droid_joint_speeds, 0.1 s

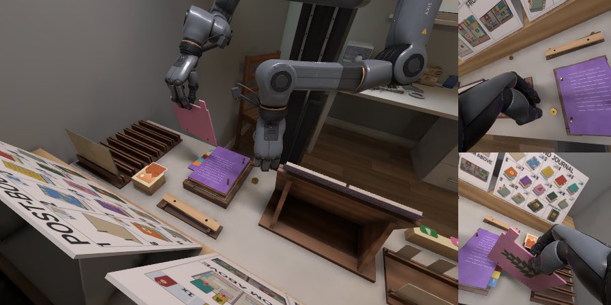R joints -3 35 -34 118 8 -66 49, 469 -157 222, -8 14 -99, 100 -1 -8, 0, tips 17 39 123, 24 54 124, 6 53 125, -13 42 57. L joints 12 18 -44 94 9 -92 81, 447 96 141, -39 -20 -90, -71 -55 43, 10, tips 17 -33 124, 25 -60 124, 6 -61 125, -14 -61 121. Torso joints 930. Base. Camera 861 274 513, -64 -43 -64, -61 79 8

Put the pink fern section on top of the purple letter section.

[0.23, -0.29, 0.19, -0.30, 0.47, -0.44, 0.29, 1.00, 0.000, 0.000, 0.000, 0.000, 0.000, 0.000, 0.000, 0.000, 0.000, 0.000, 0.000, 0.000, 0.00, 0.00, 0.00, 0.00, 0.00, 0.00, 0.00, 0.89, 0.000, 0.000, 0.000, 0.000, 0.000, 0.000, 0.000, 0.000, 0.000, 0.000, 0.000, 0.000, 0.000, 0.000, 0.000, 0.00]
